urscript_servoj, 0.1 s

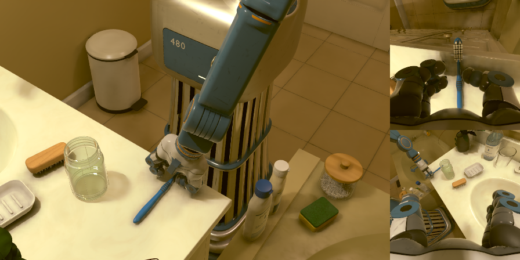R joints 36 31 7 97 42 57 -15, 504 -274 290, 35 74 -57, 78 -57 -27, 115, tips 0 -72 116, 15 70 117, -15 70 117. L joints 13 60 -3 98 10 21 -112, 470 167 18, 2 -35 -94, -4 94 -35, 23, tips 0 22 106, 15 -23 109, -15 -23 109. Torso joints 280. Camera 923 528 733, -58 -40 -71, -58 81 2
servoj([0.6258, 0.5350, 0.1212, 1.6975, 0.7285, 0.9908, -0.2572]) # right
rq_move(0) # right
set_thumb([0.000, -0.072, 0.116]) # right
set_index([0.015, 0.070, 0.117]) # right
set_middle([-0.015, 0.070, 0.117]) # right
servoj([0.2326, 1.0534, -0.0549, 1.7124, 0.1731, 0.3646, -1.9510]) # left
rq_move(204) # left
set_thumb([0.000, 0.022, 0.106]) # left
set_index([0.015, -0.023, 0.109]) # left
set_middle([-0.015, -0.023, 0.109]) # left
set_torso([0.280])

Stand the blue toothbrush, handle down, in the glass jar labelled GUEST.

servoj([0.6244, 0.5379, 0.1205, 1.6924, 0.7271, 0.9927, -0.2537]) # right
servoj([0.2425, 1.0713, -0.0436, 1.7017, 0.1748, 0.3654, -1.9576]) # left
rq_move(196) # left
set_thumb([0.000, 0.026, 0.109]) # left
